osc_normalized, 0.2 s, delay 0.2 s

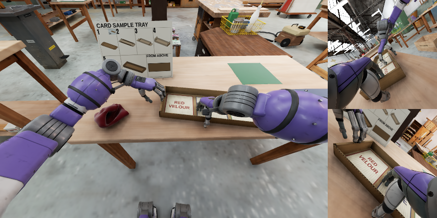R 462 -160 860, -6 -1 -100, 99 13 -6, 76, tips 15 -1 124, 21 94 125, 4 87 125, -13 95 122. L 533 58 886, -1 -39 -92, 5 92 -39, 46, tips 15 -18 124, 20 -77 125, 3 -81 127, -12 -77 122. Base. Camera 171 3 1274, 62 3 -78, 4 -100 0

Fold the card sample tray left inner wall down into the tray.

[0.009, 0.027, 0.004, -0.001, -0.001, 0.048, -0.67, 0.000, 0.000, 0.000, 0.000, 0.000, 0.000, 0.005, 0.019, 0.001, 0.000, 0.000, 0.000, -0.029, 0.041, -0.005, 0.004, 0.002, 0.040, 0.35, 0.000, 0.000, 0.000, 0.004, 0.007, 0.001, 0.001, 0.010, -0.001, 0.000, 0.000, 0.000, 0.000, 0.000, 0.000]
